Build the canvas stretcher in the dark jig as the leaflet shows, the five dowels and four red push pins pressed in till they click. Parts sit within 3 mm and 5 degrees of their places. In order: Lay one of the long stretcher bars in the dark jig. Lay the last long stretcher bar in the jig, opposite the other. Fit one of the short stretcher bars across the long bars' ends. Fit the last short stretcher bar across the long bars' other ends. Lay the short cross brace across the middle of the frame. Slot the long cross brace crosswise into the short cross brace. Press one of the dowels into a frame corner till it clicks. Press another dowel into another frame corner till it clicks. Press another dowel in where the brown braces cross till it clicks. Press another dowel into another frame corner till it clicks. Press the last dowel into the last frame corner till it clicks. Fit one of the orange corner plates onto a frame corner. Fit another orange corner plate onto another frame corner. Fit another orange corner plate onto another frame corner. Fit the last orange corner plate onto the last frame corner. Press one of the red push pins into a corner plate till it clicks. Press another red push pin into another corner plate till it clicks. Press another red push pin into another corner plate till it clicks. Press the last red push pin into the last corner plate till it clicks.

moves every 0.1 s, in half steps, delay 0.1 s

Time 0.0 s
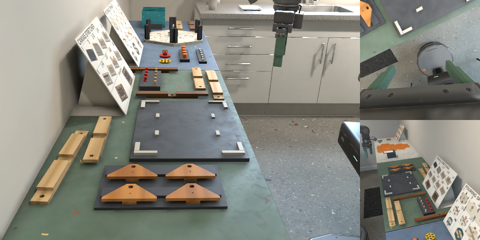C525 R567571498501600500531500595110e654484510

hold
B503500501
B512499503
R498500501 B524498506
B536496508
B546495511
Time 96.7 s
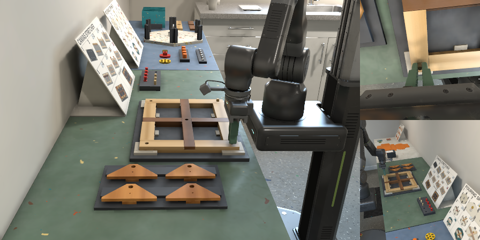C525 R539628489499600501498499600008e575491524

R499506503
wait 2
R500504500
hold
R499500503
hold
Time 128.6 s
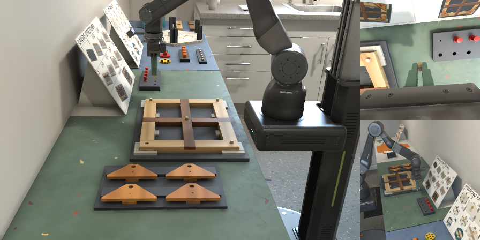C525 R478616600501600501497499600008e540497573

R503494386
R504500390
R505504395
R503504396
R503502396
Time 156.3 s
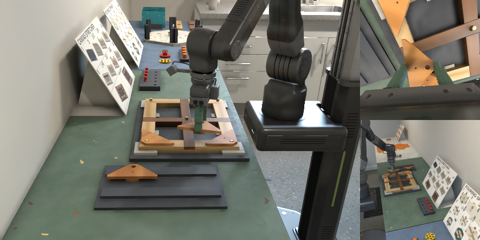C525 R518618499500600499528500596058e569489535

R527500610502522499500
R526498608500522500500
R525498607500522500500
R525500607503522501500
R524502605503522501500
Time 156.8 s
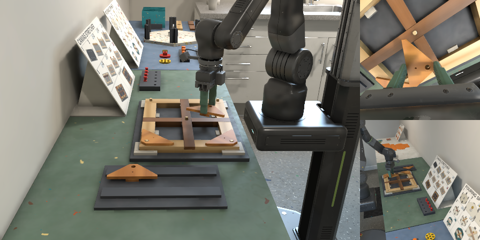C525 R525618528501600499547501588058e577485549

R522502606503522501500
R521502604500522500500
R522504602500522500500
R522508592503518501500
R517512578503514501500
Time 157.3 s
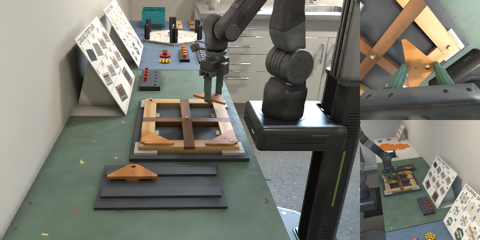C525 R531619555501600498564501577058e583484558

R510514556503510501500
R506518533502506499500
R503514515
hold
hold
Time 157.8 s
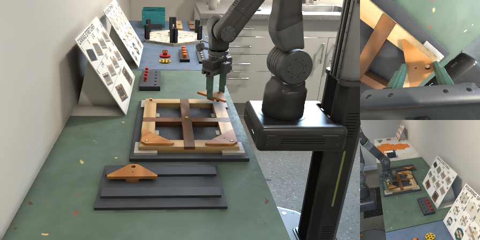C525 R533623566501600499569500573058e579484558

hold
R500500500500502500500
R498502501
R497510499500500500500
R497518499
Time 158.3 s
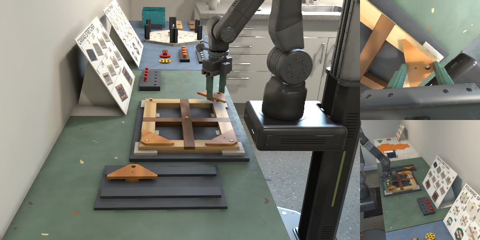C525 R533623566501600499569500572058e579484558

R497522499
R498520501
R500518500
R503514501
R501508502
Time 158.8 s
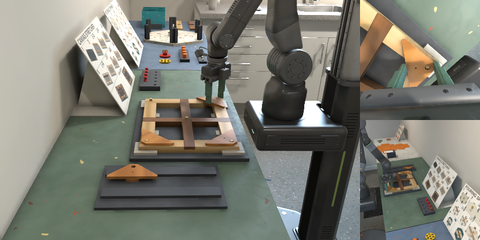C525 R533628566501600499569500572058e571485557

hold
hold
R500500500
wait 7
R500500500500500500514
R500500500500500500513
hold
hold
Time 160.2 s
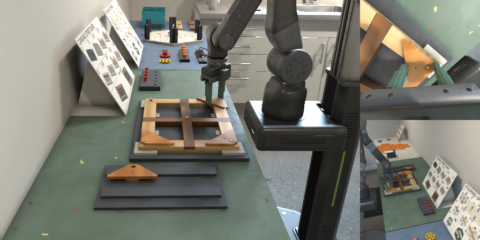C525 R533629566501600500569500572072e570486557

hold
R497484492500498500500
R491462480500494500500
R475460454500490500500
R456474426500484500506
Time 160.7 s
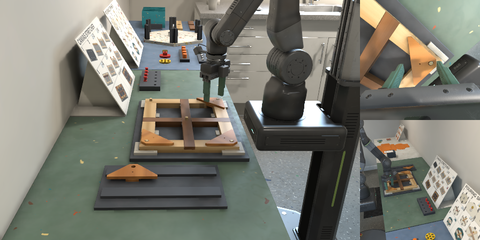C525 R531624563501600500567500574071e575485557

R445488407500480500500
R446494401500480500500
R449496402498480501500
R448498400498480501500
R446500401497480499500
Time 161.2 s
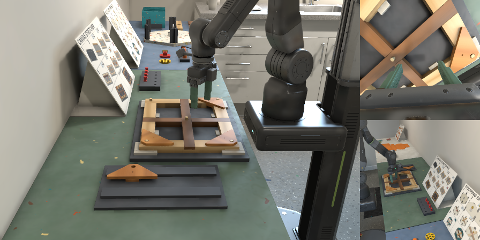C525 R517621538500600500553500585077e571486550

R443500403499478498500
R444500402500478500500
R451502398498480501500
R454504398498480501500
R452506399498480501500
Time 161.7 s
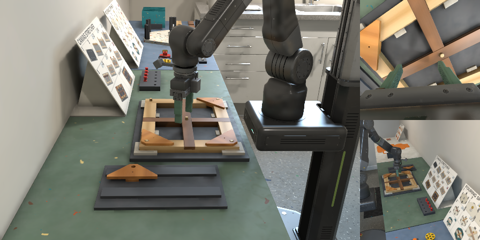C525 R503621512501600501536499593077e560491536

R449504402498480501500
R446498404497480499500
R446496404497480499500
R446496401498480501500
R446496401500478500500
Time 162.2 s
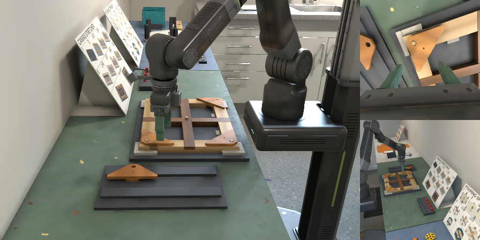C525 R488621482501600500516500599077e548502518

R446498404500478500500
R446502408498480501500
R450504413498484501500
R459506431498486501500
R474508452498490501500
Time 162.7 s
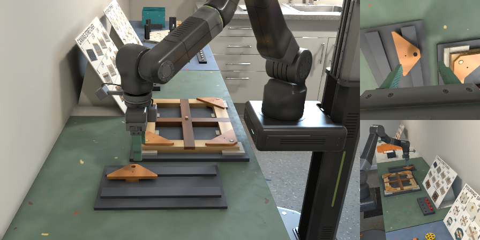C525 R475622460501600501500499600077e541514506

R487504475498494501500
hold
hold
hold
hold
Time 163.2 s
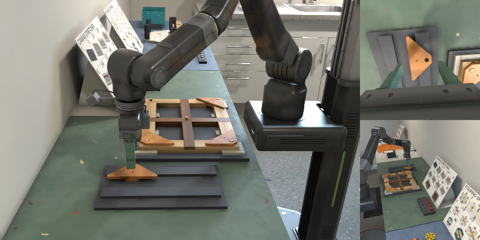C525 R472623455501600500496500600077e538519502

hold
R502496503
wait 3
R503516501500502500500
R503532501
R503538501
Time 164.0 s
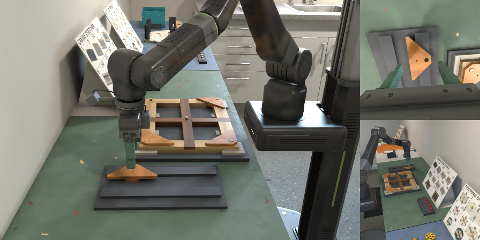C525 R472624455501600500497500600077e538519502

R503532501
R503524501
R501516502
R499508503
hold
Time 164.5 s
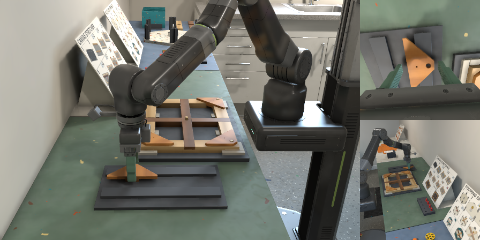C525 R472632455501600500497500600077e536523500

hold
R503496501500502500460
R503496501500502500460
R502498503500500500460
R502498503498500501460
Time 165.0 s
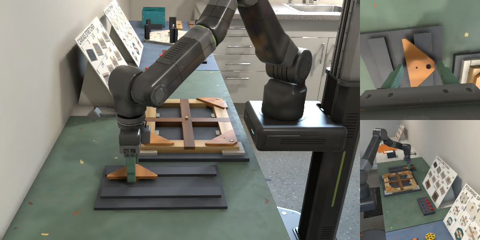C525 R472633455501600501498499600058e536523500

R501498502498500501490
R501498502500500500490
R501494502500500500490
R503470505500498500500
R505442514
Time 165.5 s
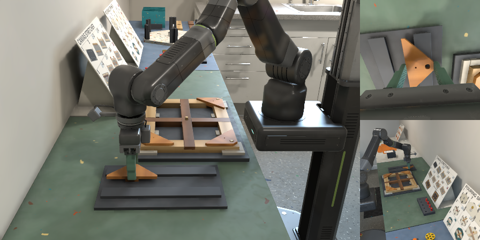C525 R472631455501600500497500600058e536522500

R506432540500492500500
R506438569500486500500
R505458591500480500500
R503478603500478500500
R505490609500478500500
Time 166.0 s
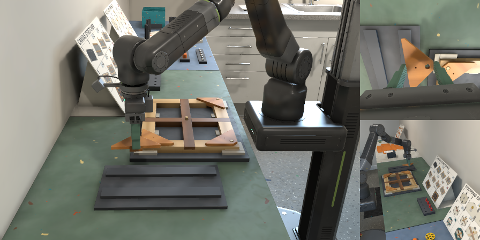C525 R473618473501600500484500599058e541509514

R507494612502478499500
R507496612503478501500
R505498613501478502500
R507498612500478500500
R511498611500478500500
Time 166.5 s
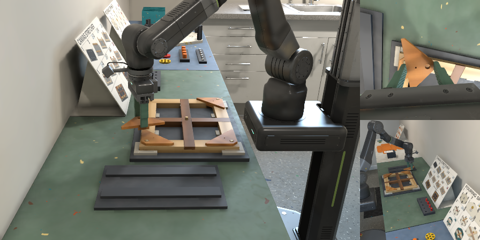C525 R474618500500600500466500594058e542502526

R510496610500478500500
R510494610503478501500
R509496611503478501500
R509500611500478500500
R510500612500478500500
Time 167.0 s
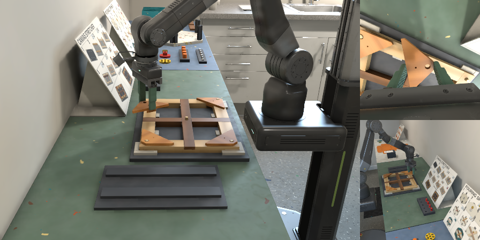C525 R477617532501600500445500584058e545496542

R510500612501478502500
R510502605503478501500
R510504598502480499500
R508510582502484499500
R507516563501488502500
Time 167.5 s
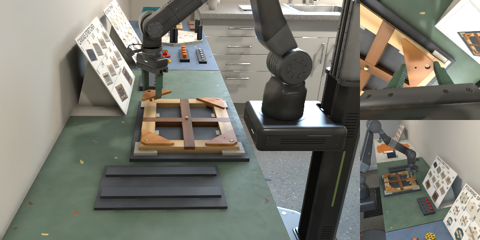C525 R479619559501600500431500572058e544495553

R506518540501492502500
R506518523500494500500
R502510510
R501504502
hold
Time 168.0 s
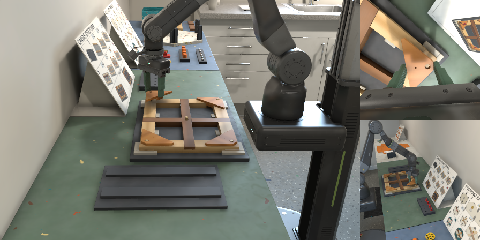C525 R480622565500600500427500569058e542496556

hold
R503498501
hold
hold
R503498498
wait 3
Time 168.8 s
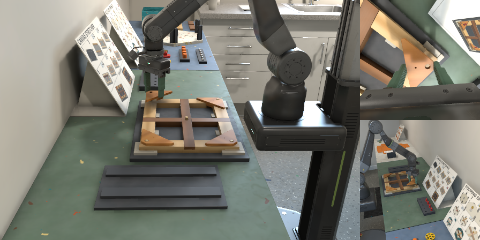C525 R480622565500600500427500569058e542496555

R500510500503500498500
R500520500505500497500
R502524499
R502518499
R502516499
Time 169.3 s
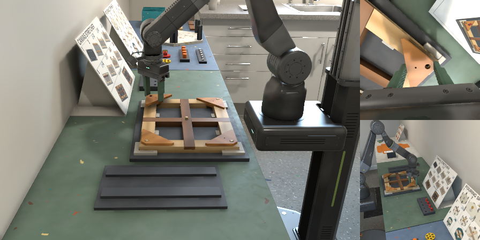C525 R480627564502600502427500569058e538498554

R502514499
hold
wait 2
R501500502500500500514
R501500502500500500513
hold
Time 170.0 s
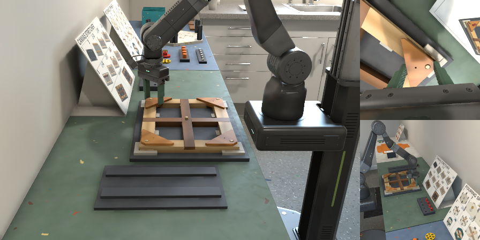C525 R480629564502600502427500569058e537499554

hold
hold
hold
R501484504500502500500
R499460513500506500500
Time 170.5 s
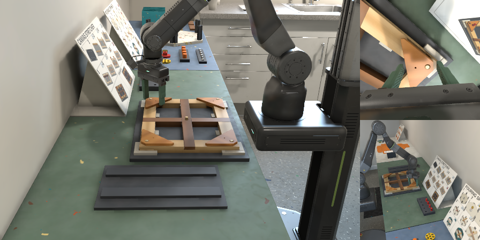C525 R479629565502600502427500569071e537499554

R493448539500514500500
R485458576500526500500
R477476604498536501500
R477490614499540503500
R478496615501540502461
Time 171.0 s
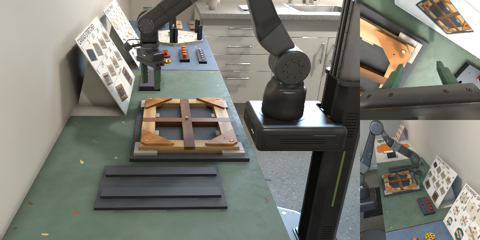C525 R475619585502600501447500585071e539498565

R478498612500538500500
R479500610500538500500
R482504607501538502500
R484502603501538502500
R483500599501536502500
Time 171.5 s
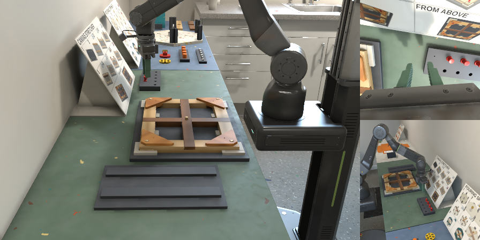C525 R469620612502600500477500597032e533502576

R483500585501530502500
R486500564501522502500
R492498537501512502500
R497498514
hold
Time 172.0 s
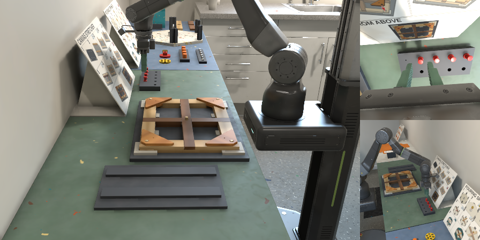C525 R466620629501600500497500600032e529508587

hold
hold
R502498499500502500500
R503508498
R506524498
R508536497
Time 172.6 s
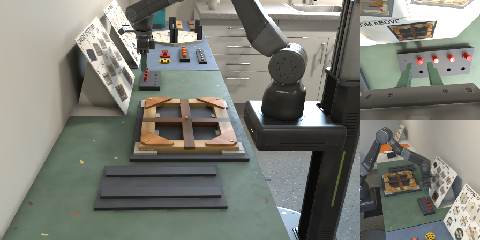C525 R466621629501600500498500600032e528509587

R506538498
R504532499
R502520499
R499510498
R501504497
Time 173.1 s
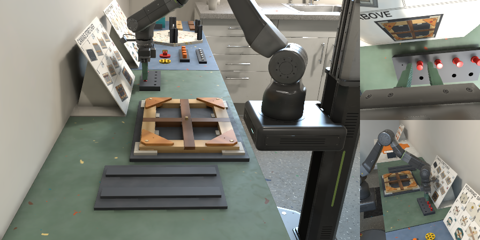C525 R466629629501600500498500600032e525512588

hold
hold
R502498499500500500468
hold
hold
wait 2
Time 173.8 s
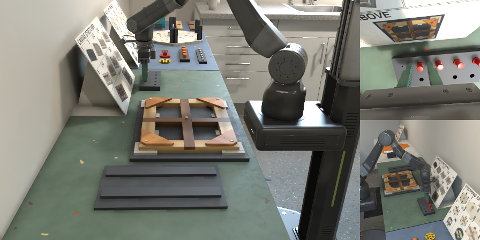C525 R466630629501600500498500600013e525512589

hold
R503480498
R503448498
R506432477
R509440440
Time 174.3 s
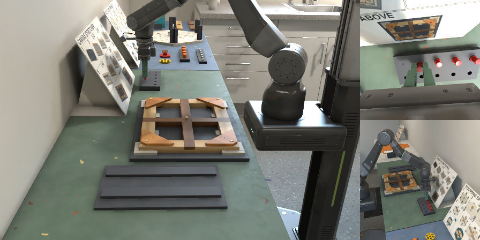C525 R466626629501600500498500600012e527510588

R512460409
R510480396
R511494393
R515498392
R518500393
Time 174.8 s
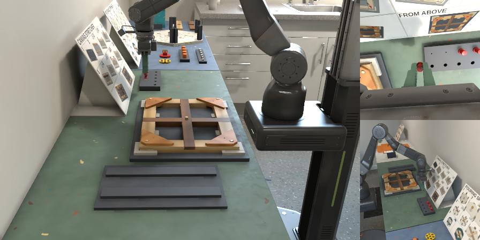C525 R469617607501600500498500600012e534501575

R516502389
R515502388
R518500385
R518498385
R513498386
